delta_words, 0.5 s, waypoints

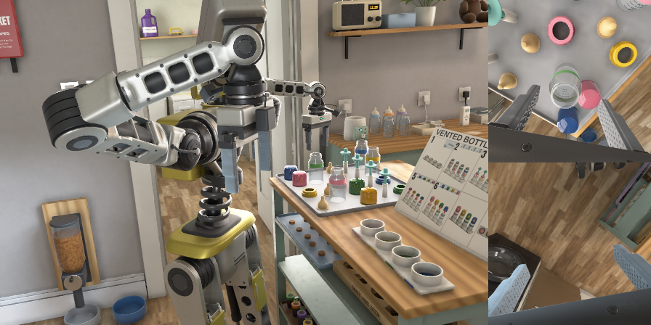R -4 231 713, 0 100 0, 48 0 88, 110. L 255 435 1653, 0 100 0, -79 0 -61, 76. Base. Camera 598, -2 28 96, 100 6 0

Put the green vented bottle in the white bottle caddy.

R right 0 L left 2 down 8 away 9 tipaway 0 B500500500
